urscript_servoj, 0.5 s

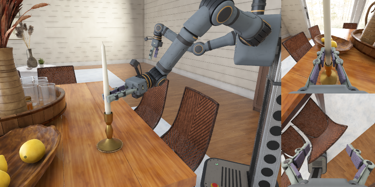R joints 63 0 58 0 -107 0, 697 -216 218, 23 0 -97, 0 -100 0, 106. L joints -53 125 92 18 -67 145, 534 677 195, 46 87 -18, 89 -47 1, 18. Torso joints 658. Camera 179 1232 409, 38 -88 -30, -92 -39 0
servoj([1.1035, 0.0003, 1.0049, -0.0005, -1.8756, 0.0004]) # right
rq_move(0) # right
servoj([-0.9220, 2.1747, 1.6060, 0.3075, -1.1754, 2.5334]) # left
rq_move(211) # left
set_torso([0.658])

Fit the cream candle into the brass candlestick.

servoj([1.1036, 0.0007, 1.0047, 0.0003, -1.8757, 0.0005]) # right
servoj([-0.9868, 2.2122, 1.5803, 0.3215, -1.1704, 2.5921]) # left
rq_move(230) # left
